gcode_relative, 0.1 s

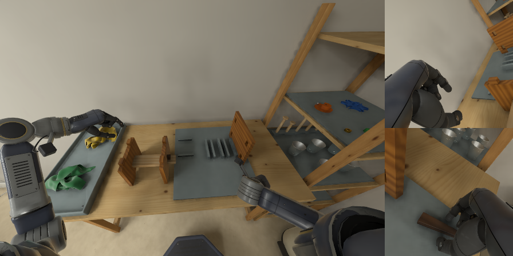R 349 -305 875, 26 2 -97, 21 -98 3, 18, tips 15 24 124, 15 70 126, 6 43 74, -10 40 66, -21 39 59. L 499 267 1136, 32 -39 -86, -55 66 -51, 22, tips 15 -21 125, 15 -72 125, 6 -43 74, -10 -40 66, -21 -40 59. Base. Camera 115 -6 1495, 72 -6 -69, -8 -100 0

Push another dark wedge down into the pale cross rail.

T1 G91 G1 X0.0 Y0.0 Z0.0 A0.0 B0.0 C0.0 S13.9
T1 M100 (thumb) 0.0 3.5 -0.1
T1 M100 (index) -0.5 -5.8 -1.0
